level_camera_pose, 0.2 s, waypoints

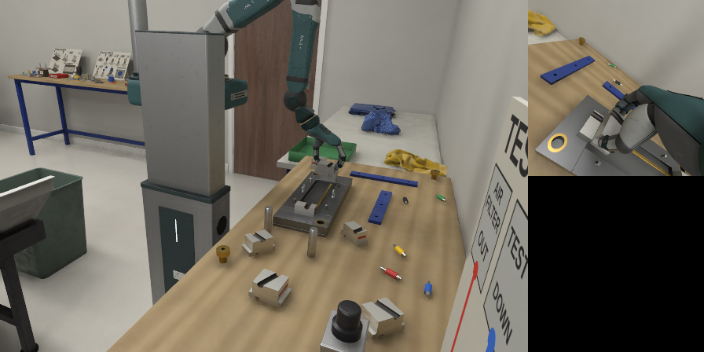R 224 391 1141, 5 99 12, 91 1 -41, 50, tips 17 16 125, 21 80 125, 5 81 125. Base. Camera 490, 1 36 93, 100 -4 0
R556598535505599512591501459050t500500500i500500500m500500500 B500500500

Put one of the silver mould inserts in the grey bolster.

R556598534504599510592500460035t503536489i499475494m500486497
